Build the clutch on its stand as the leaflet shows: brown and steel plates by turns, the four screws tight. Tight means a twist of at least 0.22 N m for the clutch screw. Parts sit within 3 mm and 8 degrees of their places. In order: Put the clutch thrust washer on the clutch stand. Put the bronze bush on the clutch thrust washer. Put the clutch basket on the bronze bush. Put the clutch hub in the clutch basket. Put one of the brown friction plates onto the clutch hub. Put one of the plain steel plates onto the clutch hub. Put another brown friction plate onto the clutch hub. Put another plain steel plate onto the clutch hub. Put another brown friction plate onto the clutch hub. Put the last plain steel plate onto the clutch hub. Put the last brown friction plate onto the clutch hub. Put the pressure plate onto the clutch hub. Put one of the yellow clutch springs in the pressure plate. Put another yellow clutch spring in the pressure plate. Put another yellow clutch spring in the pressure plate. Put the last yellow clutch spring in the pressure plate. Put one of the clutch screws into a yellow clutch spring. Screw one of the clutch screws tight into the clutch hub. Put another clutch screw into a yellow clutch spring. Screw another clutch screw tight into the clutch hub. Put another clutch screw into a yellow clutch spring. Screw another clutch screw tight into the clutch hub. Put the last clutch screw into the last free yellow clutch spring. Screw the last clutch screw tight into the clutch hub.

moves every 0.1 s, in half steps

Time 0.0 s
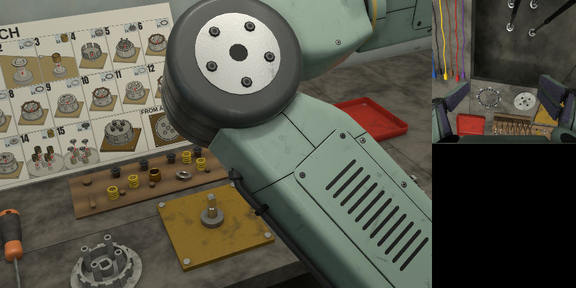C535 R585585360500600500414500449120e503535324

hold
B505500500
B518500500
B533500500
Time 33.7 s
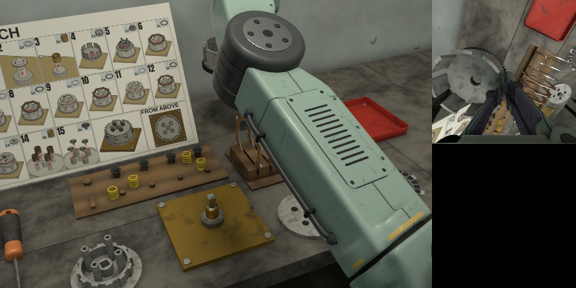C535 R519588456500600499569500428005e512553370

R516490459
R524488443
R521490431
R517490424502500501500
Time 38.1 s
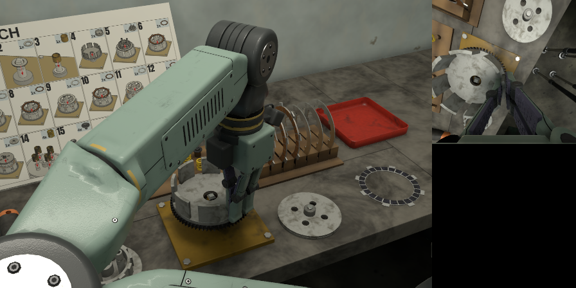C535 R507612373498600502569503428005e469562291

R500500500
hold
hold
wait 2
R503496499
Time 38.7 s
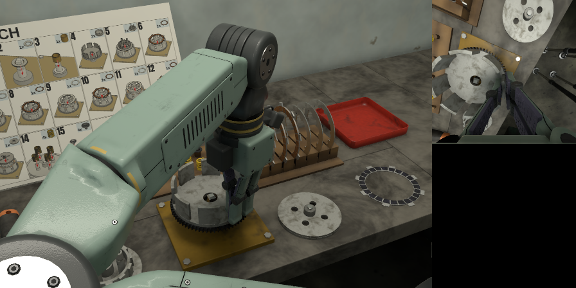C535 R507613373498600502570503428005e469563291

R503498499
R503500499
hold
R500500500
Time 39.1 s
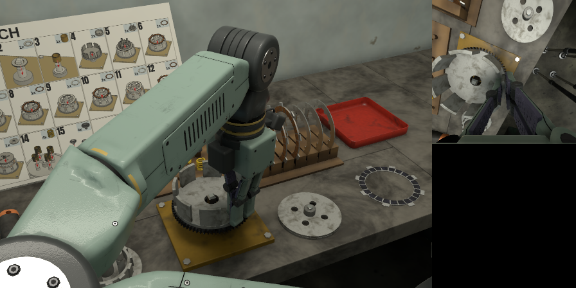C535 R507613373498600502569503428005e469563291

R500502500
R500502500
R500502500
R500502500
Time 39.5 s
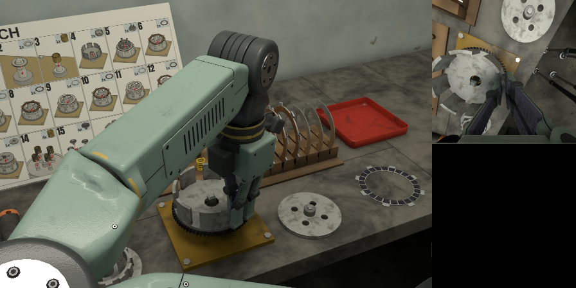C535 R507615373498600502569503428005e469564291

R500502500
R500500500
R500500500
R500502500
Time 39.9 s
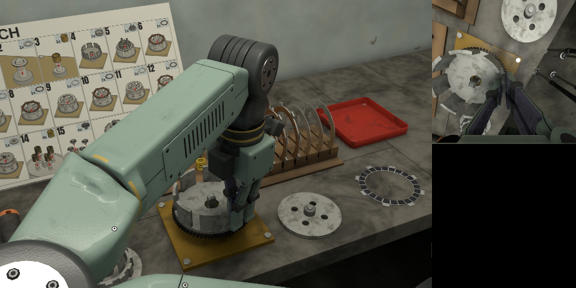C535 R507616373498600502570503428005e468564291

R500502500
R503502499
R503502499
R500502500
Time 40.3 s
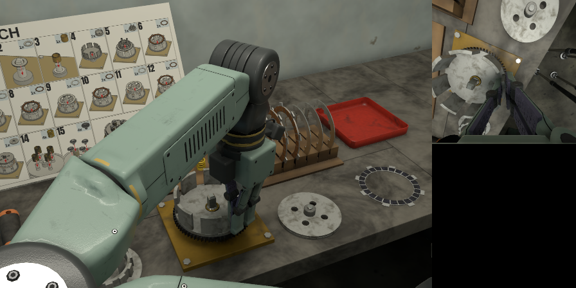C535 R507618373498600502570503428005e468565291

R500502500
R501500498
R501500498
R500502500
